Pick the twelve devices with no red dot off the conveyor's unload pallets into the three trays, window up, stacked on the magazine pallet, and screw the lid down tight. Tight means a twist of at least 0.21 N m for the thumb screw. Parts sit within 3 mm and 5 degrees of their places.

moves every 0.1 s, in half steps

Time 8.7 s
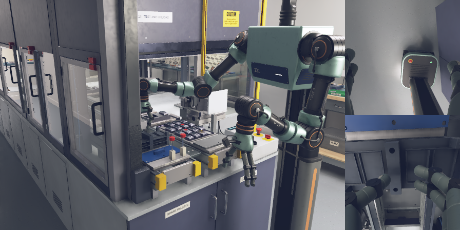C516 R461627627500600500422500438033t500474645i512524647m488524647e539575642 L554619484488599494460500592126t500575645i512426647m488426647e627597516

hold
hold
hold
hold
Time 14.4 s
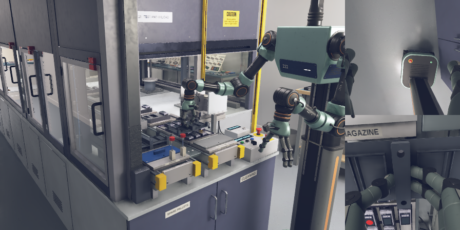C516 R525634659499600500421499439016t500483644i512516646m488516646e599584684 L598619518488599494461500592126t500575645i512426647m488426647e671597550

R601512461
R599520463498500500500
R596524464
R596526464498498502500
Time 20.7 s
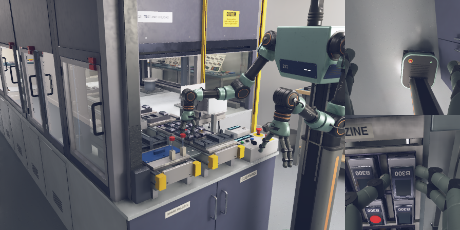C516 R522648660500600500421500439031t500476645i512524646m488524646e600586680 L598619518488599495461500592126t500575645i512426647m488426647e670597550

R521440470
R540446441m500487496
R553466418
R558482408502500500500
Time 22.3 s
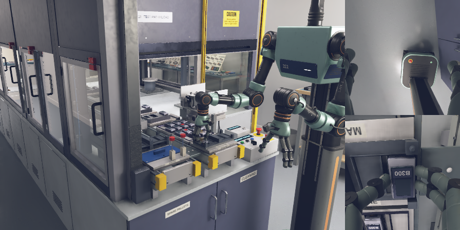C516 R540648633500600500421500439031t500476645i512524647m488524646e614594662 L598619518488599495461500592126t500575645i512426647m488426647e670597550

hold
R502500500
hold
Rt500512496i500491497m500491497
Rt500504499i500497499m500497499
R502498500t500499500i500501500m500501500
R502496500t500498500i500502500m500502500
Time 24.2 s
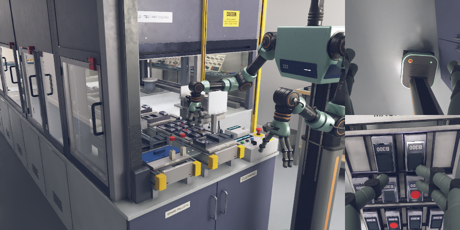C516 R533641680500600500421500439038t500472645i512527646m488527646e609579704 L598619518488599495461500592126t500575645i512426647m488426647e670597549

R487502614
R489504612
R488504608
R488504606
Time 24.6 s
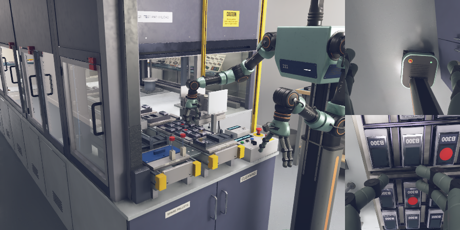C516 R530642704500600499421500439038t500472645i512527646m488527646e607568716 L598619518488599495461500592126t500575645i512426647m488426647e670597549

R489506602
R493514578
R498520547
R501516521
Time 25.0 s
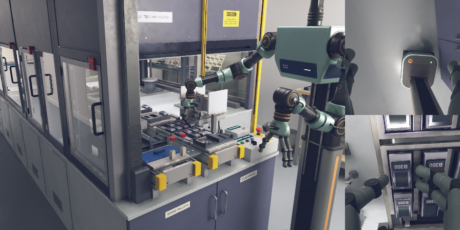C516 R528646719500600499421500439038t500472645i512527646m488527646e605564717 L598619518488599494461500592126t500575645i512426647m488426647e670597549

hold
hold
hold
hold
hold
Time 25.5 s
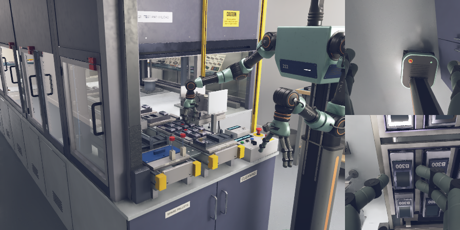C516 R528646719500600500421500439038t500472645i512527646m488527646e605565717 L598619518488599494461500592126t500575645i512426647m488426647e670597549

R502506498
R503516497
R503520495502500500500
R503518497
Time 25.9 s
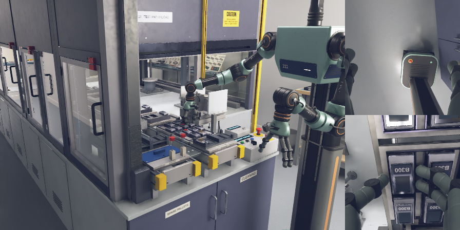C516 R528650719500600500421500439038t500472645i512527646m488527646e605567715 L598619518488599495461500592126t500575645i512426647m488426647e670597549

R504512499
hold
Ri500502501m500502501
hold
Rt500504500m500497501
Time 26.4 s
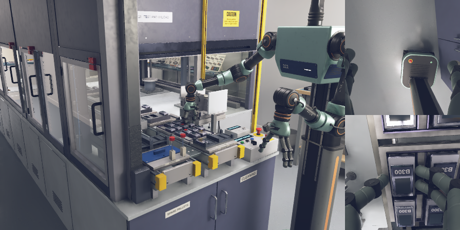C516 R529651719499600500421500439037t500472645i512526646m488526646e604567714 L598619518488599494461500592126t500575645i512426647m488426647e670596549

Rt500505500i500501500m500496500
R502502498t500505500m500499500
Rt500502499i500498499m500497499
Rt500508497i500494499m500493498
Rt500514495i500489497m500488496
R502498498t500516494i500488497m500487496
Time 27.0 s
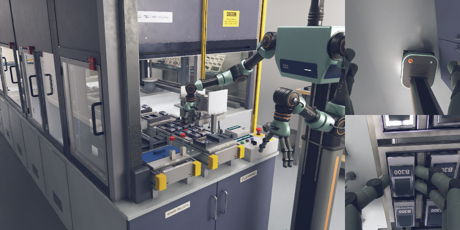C516 R528651719499600500421500439031t500475645i512524646m488524646e604567714 L598619518488599495461500592126t500575645i512426647m488426647e670596549

R502476498t500516495
R506454493
R521448470
R540460441
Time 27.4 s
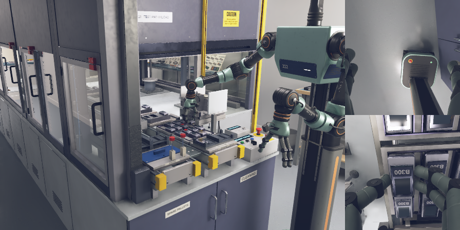C516 R530644716500600501421500439031t500476645i512524646m488523646e607563719 L598619518488599494461500592126t500575645i512426647m488426647e670597549

R551474421
R555482410
R559486411
R561490413
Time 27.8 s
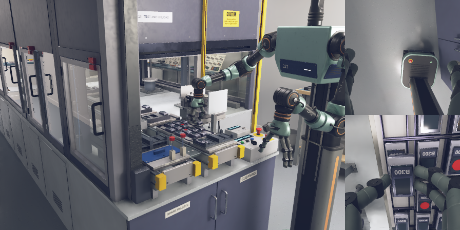C516 R541640699499600501421500439031t500476645i512524646m488523646e614561724 L598619518488599494461500592126t500575645i512426647m488426647e670597549

R564490418
R568490419
R573492420
R577494423
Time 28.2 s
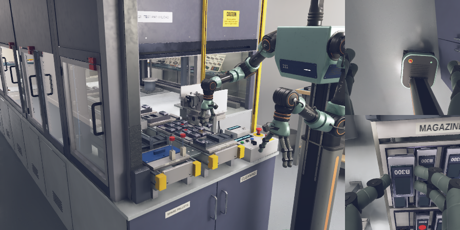C516 R555639682499600501421500439031t500476645i512524646m488523646e620564723 L598619518488599494461500592126t500575645i512426647m488426647e670596549

R580494426
R582496428
R579500434
R571508442
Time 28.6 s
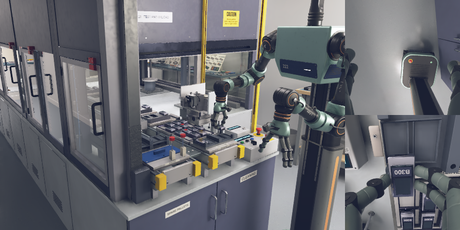C516 R571639667499600501421500439031t500476645i512524646m488523646e633574717 L598619518488599494461500592126t500575645i512426647m488426647e670596549

R548524462
R522534483
R505528495
R500512500
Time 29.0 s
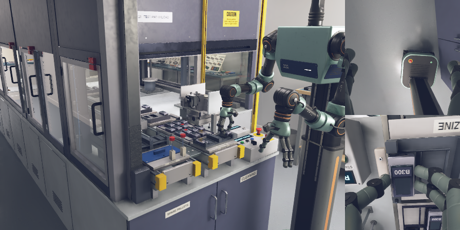C516 R577644661500600501421500439027t500478644i512522646m488522646e642582707 L598619518488599495461500592126t500575645i512426647m488426647e670596549

R500502502
Rt500505499i500495499m500494499
Rt500490504i500506503m500506503
Rt500488505i500508504m500508504
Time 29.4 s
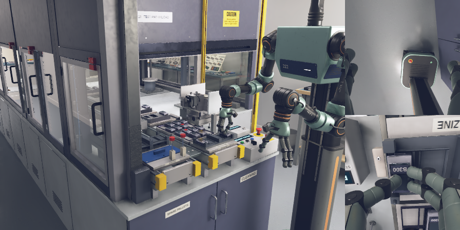C516 R577645662500600500421500439008t500489641i512515644m488515644e642582707 L598619518488599495461500592126t500575645i512426647m488426647e670596549

Rt500488504m500508503
R504502501t500490504i500503501m500503501
Rt500490504
Rt500497501i500499499
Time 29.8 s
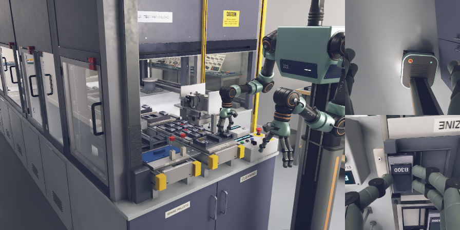C516 R577645662500600501421500439028t500477646i512521647m488521647e642582707 L598619518488599495461500592126t500575645i512426647m488426647e670597549

Rt500501500
Rt500497499i500505500m500505500
Rt500496499i500507500m500506499
Ri500506500
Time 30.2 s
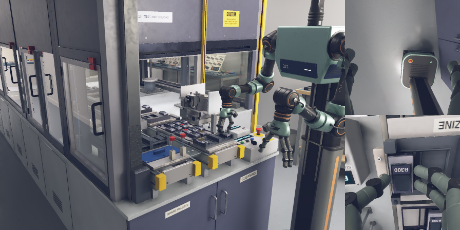C516 R577645662500600500421500439035t500473646i512525647m488525647e642582707 L598619518488599495461500592126t500575645i512426647m488426647e670596549

hold
Rm500501500
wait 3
R496480501500494500500t500494500i500506500m500506500
R485464505500486500500t500485500i500515500m500514500
